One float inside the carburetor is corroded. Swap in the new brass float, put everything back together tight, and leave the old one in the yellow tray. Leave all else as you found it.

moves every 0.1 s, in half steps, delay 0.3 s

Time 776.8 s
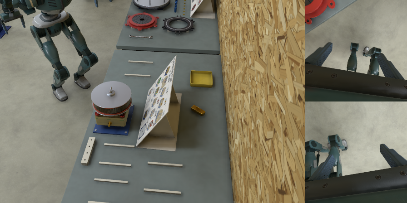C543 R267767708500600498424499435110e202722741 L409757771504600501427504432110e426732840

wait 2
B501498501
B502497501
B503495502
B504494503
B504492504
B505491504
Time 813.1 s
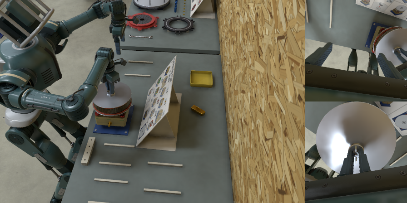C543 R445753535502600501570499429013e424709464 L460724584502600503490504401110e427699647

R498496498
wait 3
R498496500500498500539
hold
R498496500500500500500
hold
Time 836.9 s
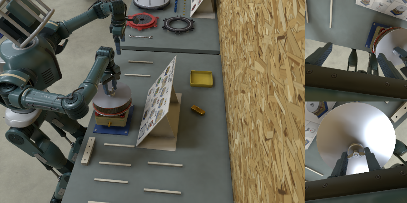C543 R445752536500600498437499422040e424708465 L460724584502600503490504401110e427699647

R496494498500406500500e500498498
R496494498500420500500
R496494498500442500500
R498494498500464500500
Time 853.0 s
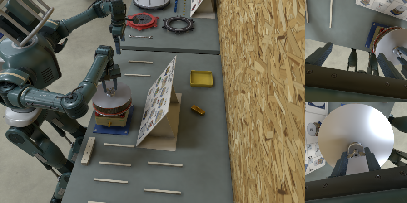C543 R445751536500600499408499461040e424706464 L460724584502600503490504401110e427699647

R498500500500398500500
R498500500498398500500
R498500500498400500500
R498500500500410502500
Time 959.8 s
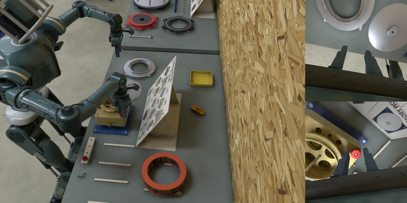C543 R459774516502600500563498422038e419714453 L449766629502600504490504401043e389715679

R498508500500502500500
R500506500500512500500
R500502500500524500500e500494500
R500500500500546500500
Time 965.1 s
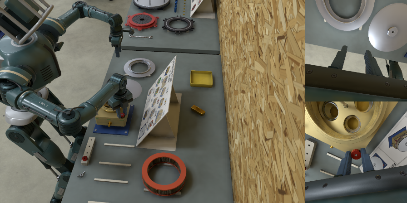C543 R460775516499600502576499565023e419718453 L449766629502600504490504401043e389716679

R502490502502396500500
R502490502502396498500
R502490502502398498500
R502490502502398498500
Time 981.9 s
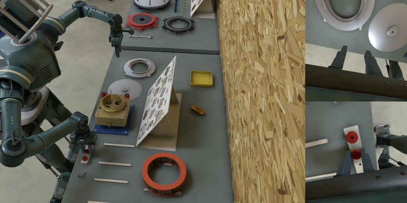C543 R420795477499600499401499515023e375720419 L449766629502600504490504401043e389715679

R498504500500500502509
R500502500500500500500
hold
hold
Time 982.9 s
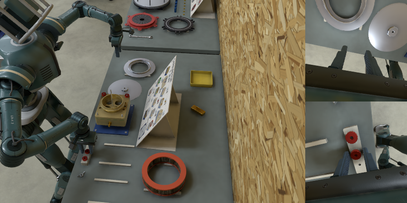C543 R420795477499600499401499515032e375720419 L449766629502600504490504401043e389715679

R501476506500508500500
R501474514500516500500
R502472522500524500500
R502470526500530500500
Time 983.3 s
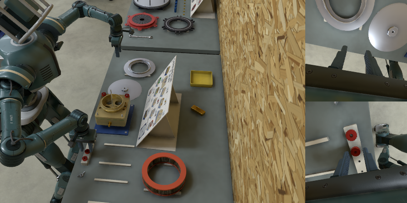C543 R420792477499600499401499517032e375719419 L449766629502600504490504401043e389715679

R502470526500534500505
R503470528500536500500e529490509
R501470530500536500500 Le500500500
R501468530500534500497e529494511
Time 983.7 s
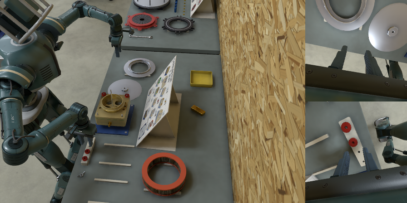C543 R421785482499600499407499536032e378718419 L449766629502600504490504401043e389715679

R501470530500534500500 Le498492500
R501472530500536502500e529500513
R503470530500536500500 Le498492500
R501474530500534500500e530498515
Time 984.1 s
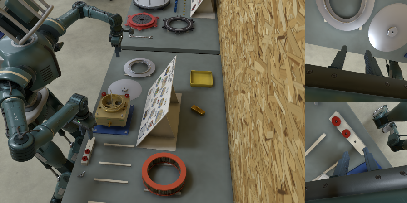C543 R421779488499600499420499559034e384716422 L449766629502600504490504401043e389716679

R503474532500534500500 Le498492500
R501482534500534502500e534502521
R506484538500534500500 Le498492500
R504494538500534500500
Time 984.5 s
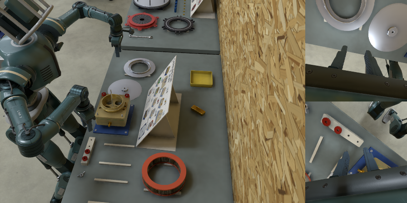C543 R422772495499600500438499579034e391714425 L449766629502600504490504401043e389716679

R506494538502534500500
R504496538500532500500
R504492540500532500500
R504492540500534500500
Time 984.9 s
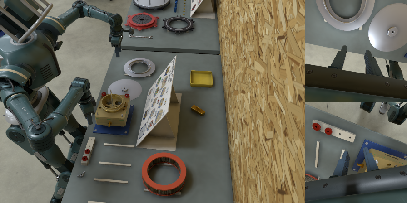C543 R423769503498600500461499592034e399713430 L449766629502600504490504401043e389715679

R504494538500534500500
R504494540500532500500
R504494540500532500500
R504494540500532500500
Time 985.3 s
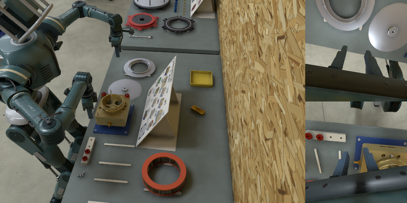C543 R424767512499600501486499599034e406713437 L449766629502600504490504401043e389715679

R504494538502532500500
R504492538502534500500
R504492540500534500500
R506494540500532500500
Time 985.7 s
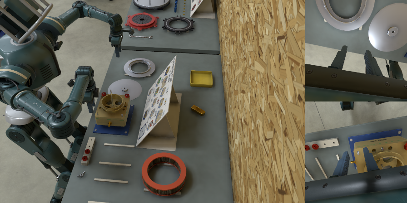C543 R425766520499600501511499599034e413713445 L449766629502600504490504401043e389715679

R506494538500532500500
R508496537500532500500
R510498537500532500500
R510500537500532500500
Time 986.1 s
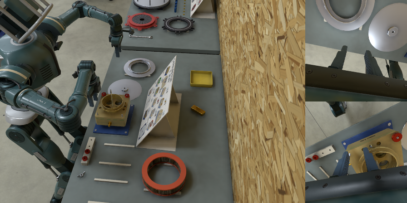C543 R426765529499600502536499593034e419712453 L449766629502600504490504401043e389715679

R510500537500532498500
R512502537500532498500
R512502537500532500500
R512502537500532500500
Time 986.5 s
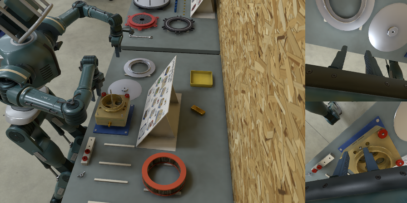C543 R427764537499600501558499581034e423712461 L449766629502600504490504401043e389715679

R512500537502532500500
R512500537502532500500
R511500535500532500500
R511504533500528500500
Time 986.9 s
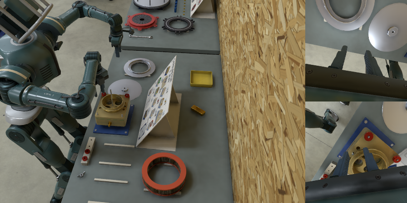C543 R430765545500600501577499564034e426712470 L449766629502600504490504401043e389715679

R509506527500524500500
R506510520500518500500e504494518
R503512512500510498500
R501510506
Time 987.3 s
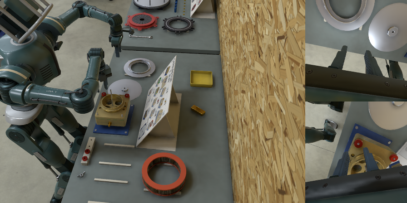C543 R432765553500600501590499543034e428713479 L449766629502600504490504401043e389715679

R500508502
hold
hold
hold
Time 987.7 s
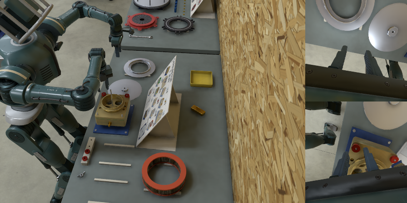C543 R433767555501600501592499539034e429712481 L449766629502600504490504401043e389716679

R498502498
R498506498
R500512500
R500516502500500502503
R500522500
R500524500500500500494
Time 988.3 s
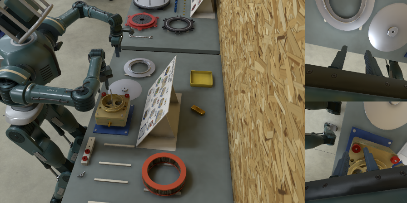C543 R433768554501600501592499539034e429713480 L449766629502600504490504401043e389716679

R500522500
R500518500
R500512500
R502508500
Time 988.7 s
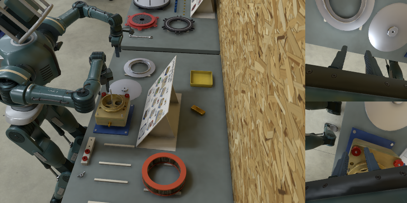C543 R433773554500600501592499539034e428715480 L449766629502600504490504401043e389716679

hold
hold
R498500500500500500468
hold
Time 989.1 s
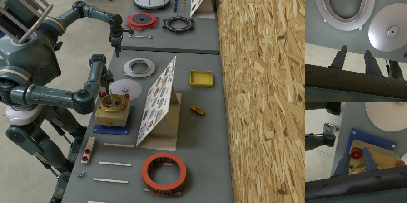C543 R433776555500600501592499539031e428717481 L449766629502600504490504401043e389716679

R500500500
hold
hold
hold
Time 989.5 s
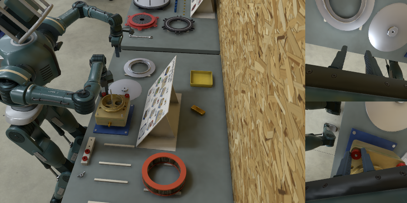C543 R433776555500600501592499539023e428717481 L449766629502600504490504401043e389716679

R500500500500494500500
R500500500500484500500
R500500500500470500500
R500500500500456500500
R500500500500440500500
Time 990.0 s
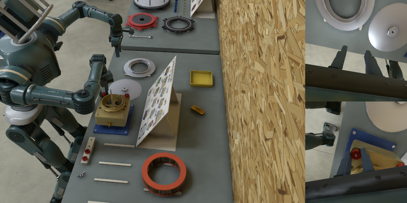C543 R433776555500600501591499542023e428717481 L449766629502600504490504401043e389716679

R502500500500430500500
R502500500502420500500
R502500500502410500500
R502500500500404500500
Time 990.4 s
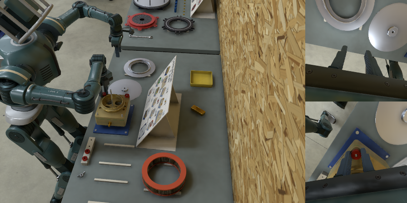C543 R433776555500600501568499573023e428716481 L449766629502600504490504401043e389716679

R502500500500402500500
R502500502502400500500
R502500502502400500500
R502500502502400500500
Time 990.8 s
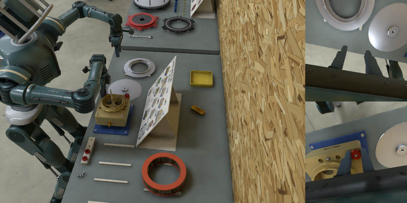C543 R433776555498600501506499600023e428715481 L449766629502600504490504401043e389716679

R502500502502400500500
R500500502502400500500
R500500502502398500500
R500500504502400500500
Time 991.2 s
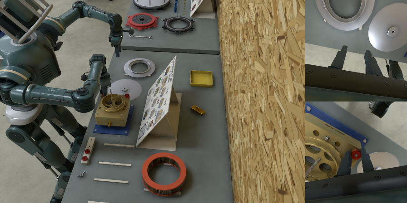C543 R433776556498600499435499576023e428714481 L449766629502600504490504401043e389716679

R500500504500400500500
R500500504500398500500
R500500502502400502500
R500500502502400502500
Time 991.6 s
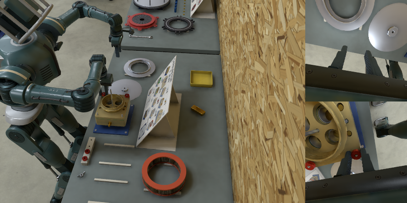C543 R432776556499600498401499510023e428714480 L449766629502600504490504401043e389716679

R500500502500400500500
R498500502500400500500
R498500502500400500500
R498500502500398500500
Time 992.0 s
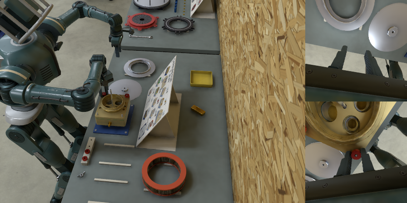C543 R432776556500600498422499438023e429713480 L449766629502600504490504401043e389716679

R498500502500400500500
R498502502500400500500
R498502502500400500500
R498502500500400500500
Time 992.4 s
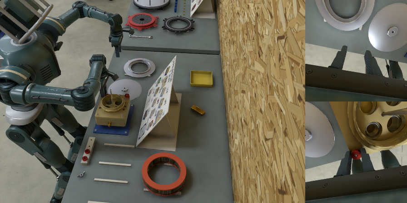C543 R432776555501600499487499401023e429712480 L449766629502600504490504401043e389716679

R498502500500400500500
R498502500498410500500
R498502500498422500500
R498502500500444500500
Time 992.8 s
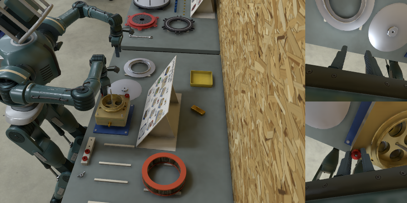C543 R432776555502600500559499419023e429712480 L449766629502600504490504401043e389716679

R498502500500466500500
hold
R500502500500496500500
hold
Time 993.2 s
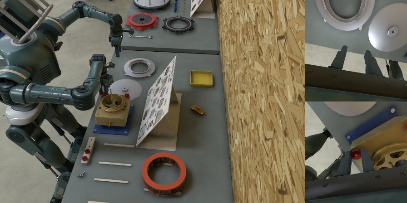C543 R432776555501600501591499459023e429712481 L449766629502600504490504401043e389716679

hold
R500502500500502500515
R500502500500502500509
hold
R500500500500500500500
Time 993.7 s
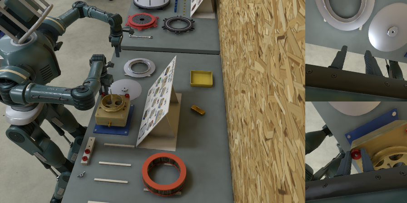C543 R432776554501600501593499463023e429711481 L449766629502600504490504401043e389716679

hold
R500498500
R500498500500502500500
R500498500500512500500
R500500500500524500500
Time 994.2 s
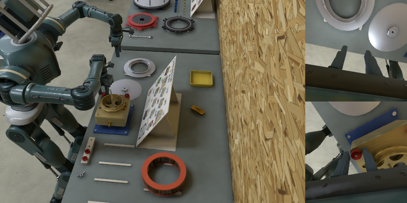C543 R432776555501600501593499463032e429712481 L449766629502600504490504401043e389716679

R500500500500546500500
R500500500500568500500
R500500500500586500500
R500500500500598500500
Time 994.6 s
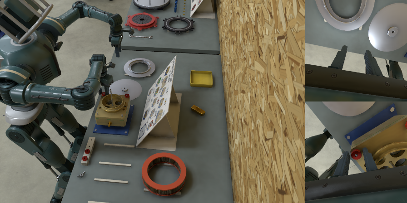C543 R432776555501600501587499450032e429712481 L449766629502600504490504401043e389716679

R500500500500602500500e500496500
R500500498500602500500
R500500498500602500500
R500500500500602500500
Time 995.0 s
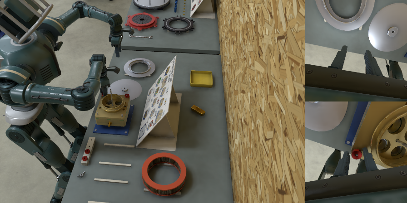C543 R431776555502600500536499407032e429712481 L449766629502600504490504401043e389716679

R500500500500602500500
R500502500500602500500
R500502500500602500500
R500500500500602500500
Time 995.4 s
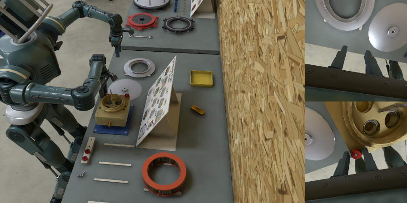C543 R431776556501600498460499408032e429712481 L449766629502600504490504401043e389715679

R500500500500602500500
R500500500500602500500
R500500502500604500500e500496500
R500500502500604500500 Le500504500
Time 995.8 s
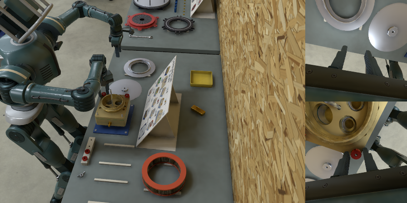C543 R432776556499600498407499464032e429713481 L449766629502600504490504401043e389715679

R500500500500602500500
R500500500500602500500
R500498500500602500500
R500500500500602500500
